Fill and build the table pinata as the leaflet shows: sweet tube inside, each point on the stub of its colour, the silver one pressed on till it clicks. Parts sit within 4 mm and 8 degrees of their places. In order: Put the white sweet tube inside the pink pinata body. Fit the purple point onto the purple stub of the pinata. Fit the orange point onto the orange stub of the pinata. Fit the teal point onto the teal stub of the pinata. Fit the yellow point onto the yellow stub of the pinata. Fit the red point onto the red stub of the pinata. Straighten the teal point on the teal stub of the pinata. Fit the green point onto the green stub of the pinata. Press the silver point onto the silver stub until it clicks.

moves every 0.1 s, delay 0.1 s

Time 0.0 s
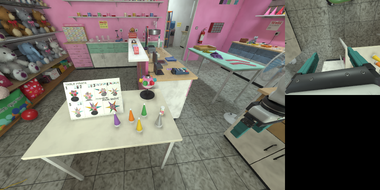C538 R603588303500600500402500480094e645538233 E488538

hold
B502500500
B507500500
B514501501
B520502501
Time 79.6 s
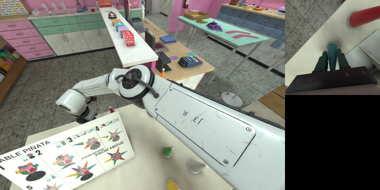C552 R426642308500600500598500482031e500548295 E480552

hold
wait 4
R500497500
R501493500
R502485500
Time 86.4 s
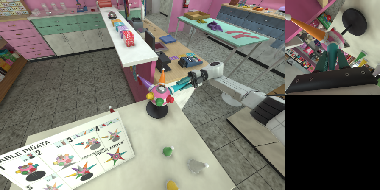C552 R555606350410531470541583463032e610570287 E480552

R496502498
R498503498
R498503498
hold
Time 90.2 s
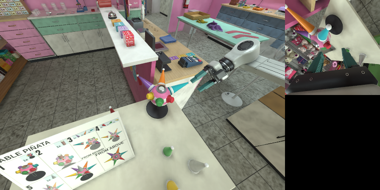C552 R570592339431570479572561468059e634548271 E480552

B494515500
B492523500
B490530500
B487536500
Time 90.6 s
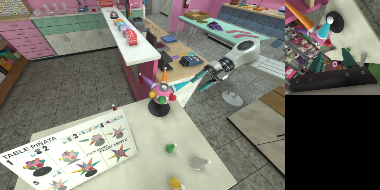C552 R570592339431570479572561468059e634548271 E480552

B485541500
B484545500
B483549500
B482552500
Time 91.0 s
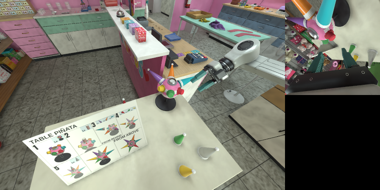C552 R570592339431570479572561468059e634548271 E480552

B482553500
B482552500
B482550500
B483547500
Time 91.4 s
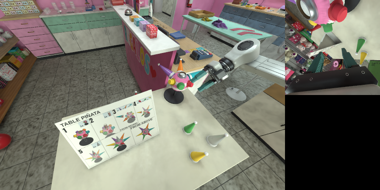C552 R570592339431570479572561468059e632548269 E480552

B485543500
B487538500
B489531500
B492524500
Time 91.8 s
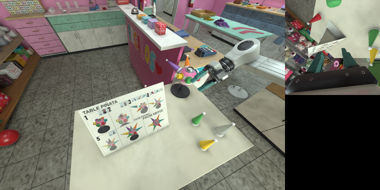C552 R571592339431570479572561468059e634548271 E480552

B494517500
B496510501
hold
hold
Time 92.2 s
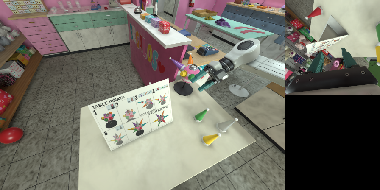C552 R570592339431570479572561468059e634548271 E480552

hold
hold
hold
hold
R502501498500500499500
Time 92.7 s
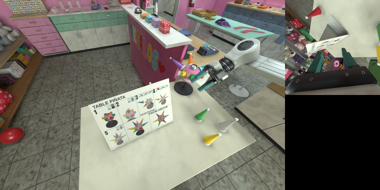C552 R570592339431570479572561468059e634548271 E480552

R505504494499500497500
R511511486497500494500
R518518478496500490500
R526524470494501486500
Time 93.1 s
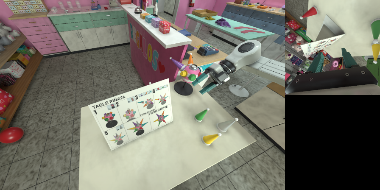C552 R574596334436573477576556466059e635547270 E480552

R531527464493501483500
R533530461493501482500
R534530461493501481500
R534530461493501481500
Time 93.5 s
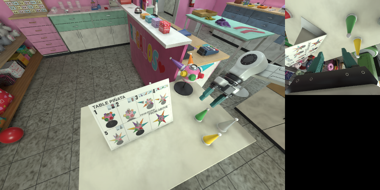C552 R587608319455584470586532461059e640543261 E480552

R533529462494500482500
R529525466495500484500
R523519473496501487500
R515512483497501491500
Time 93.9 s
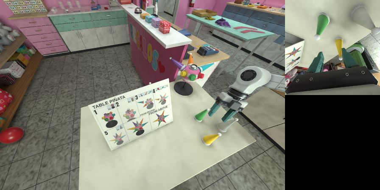C552 R600619304476590464590507458059e643538255 E480552

R508507491498500495500
R503503496
hold
hold
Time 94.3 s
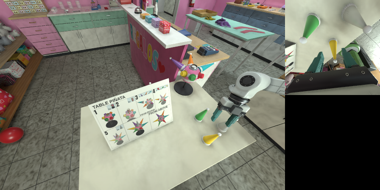C552 R603622301482591462591500458059e644536254 E480552

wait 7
R499500499
hold
hold
hold
R500501499
R499504497
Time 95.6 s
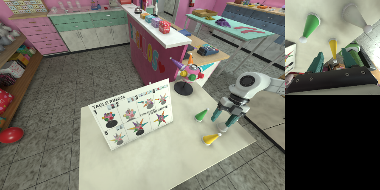C552 R603622300482590462591500458059e644536253 E480552

R496511491
R493517486
R492523482
R491526480500500499500
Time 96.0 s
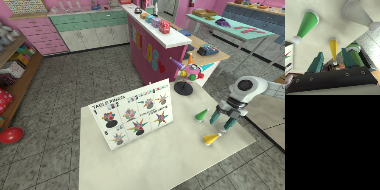C552 R601626297482590462591500458059e644539252 E480552

R491526480
R492524482
R494519486
R496513491e500511493
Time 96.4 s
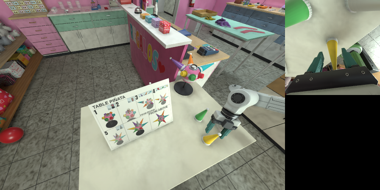C552 R597637289482591461591500458059e644544249 E480552

R497508495e500508495
R498505497
hold
R500501499
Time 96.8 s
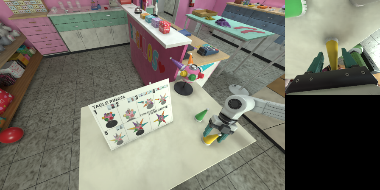C552 R596642286482591462591500458059e644548247 E480552

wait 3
R500499500500500500460
R500499500500500500460
R500500500500500500460
R500500500
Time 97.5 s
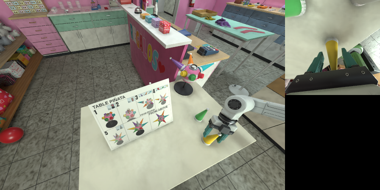C552 R596642286482591462591500458059e644548247 E480552

hold
R500499500500500500460
R500500500500500500460
R500500500500500500465
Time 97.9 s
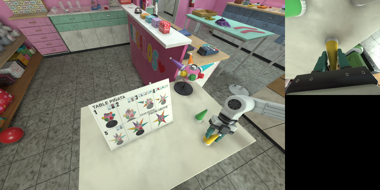C552 R596642286482591461591499458033e644548247 E480552

hold
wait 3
R500497500
R500493502
R498485505
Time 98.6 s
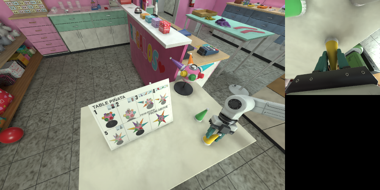C552 R596641286482591461591500458031e644548247 E480552

R496478508501501499500
R494470514501501497500
R492466517502502495500
R492469517503502493500
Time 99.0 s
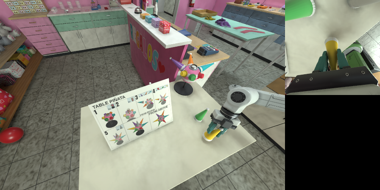C552 R594631291485592463590497456031e645542250 E480552

R493475514503502493500
R496484510502502495500
R498492506501502497500
R499497502
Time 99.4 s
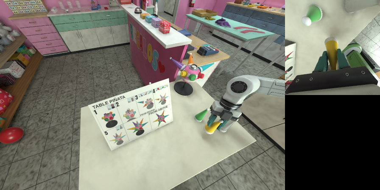C552 R592622296492594467588491453031e643533256 E480552

R499499501
hold
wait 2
R500498502500500499500
R498494504500500497500
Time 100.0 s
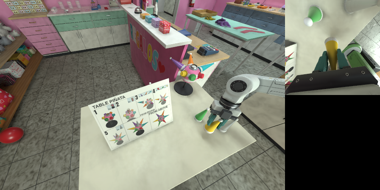C552 R592621296492594467588491453031e643533257 E480552

R495486510502501494500
R493478517504503491500
R489471525506504488500e488477525
R486467531507505486500
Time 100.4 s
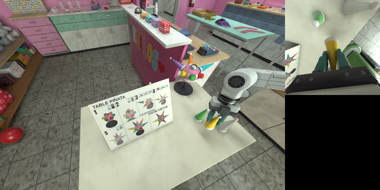C552 R590616301499595470586485451031e641527262 E480552

R483465535508506484500
R482466537509506484500
R480469539509506484500
R480472541509506485500
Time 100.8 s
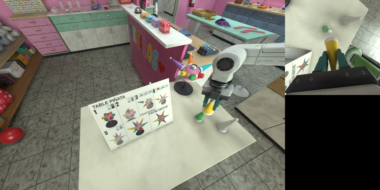C552 R583602315518596480577473442031e631515277 E480552

R479475543510505485500
R478478545511505485500
R477483546511506485500
R477488547511506485500
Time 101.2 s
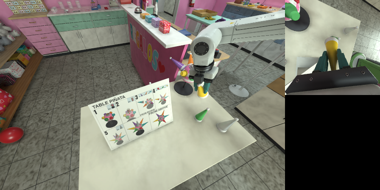C552 R574591333538592491565467431031e614506293 E480552

R477494547512505485500
R476499548513504485500
R477506548513504486500
R479512547512504486500
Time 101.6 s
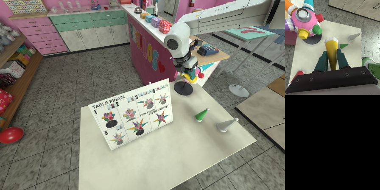C552 R564588353557582502551466421031e591506307 E480552

R482519544512503487500
R484525541511502489500
R489527533507501493500
R495526524504500496500
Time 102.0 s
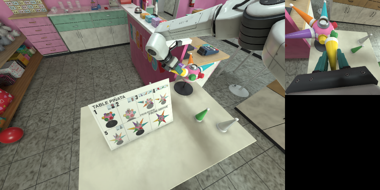C552 R556595372571569511540472413031e568517315 E480552

R501519514
R503512506
hold
R501502500
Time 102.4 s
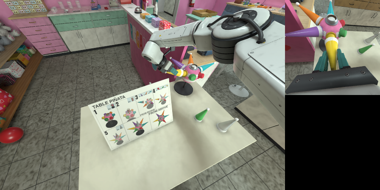C552 R555603379574566513539474412031e560526316 E480552

hold
hold
hold
R504501501500501501509
R508502503
